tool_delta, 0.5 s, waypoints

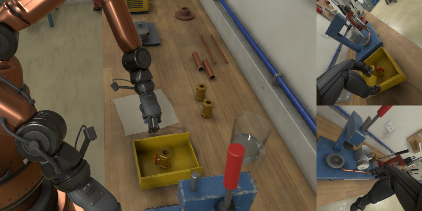R -96 550 259, 0 100 0, 80 0 -59, 81, tips 13 -10 103, 18 89 104, 3 90 105, -11 90 102. L -25 694 640, 0 100 0, -47 0 88, 31, tips 13 -16 104, 20 -60 105, 6 -60 105, -8 -33 55. Camera 827, 1 69 73, 100 -1 0

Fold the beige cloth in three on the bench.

R499500500 L520598547500500512497t500498500i500501500m500500500r500499500
